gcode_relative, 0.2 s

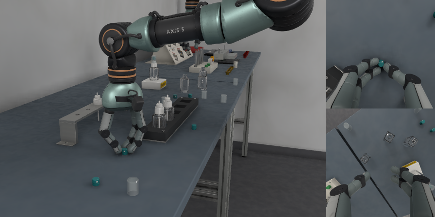R 557 -330 1013, 0 0 -100, 31 95 0, 45, tips 0 -32 145, 12 30 146, -12 30 147. L 415 417 868, 0 0 -100, 58 82 0, 6, tips 0 14 145, 12 -12 147, -12 -6 147. Base. Camera 20 1018 1164, 43 -86 -28, -90 -44 0

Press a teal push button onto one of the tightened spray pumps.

T1 G91 G1 X0.0 Y0.0 Z0.0 A0.0 B0.0 C0.0 S44.9
T2 G91 G1 X0.0 Y0.0 Z0.0 A0.0 B0.0 C0.0 S0.0
T2 M100 (thumb) 0.0 -7.2 -3.1
T2 M100 (index) 0.0 6.1 -2.1
T2 M100 (middle) 0.0 5.4 -2.4
